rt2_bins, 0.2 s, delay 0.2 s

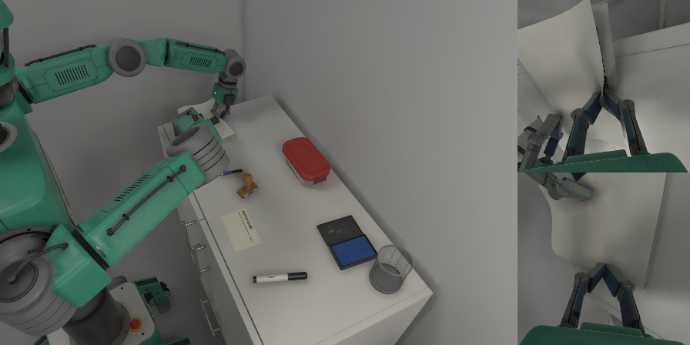R 522 231 838, 25 59 -77, -29 -71 -64, 0. L 645 259 833, -28 4 -96, 95 -14 -29, 3. Base. Camera 162 -704 1709, 38 56 -73, 83 -56 1

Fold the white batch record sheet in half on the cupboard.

0 127 127 126 128 128 128 254 128 128 128 128 128 128 255 128 128 128
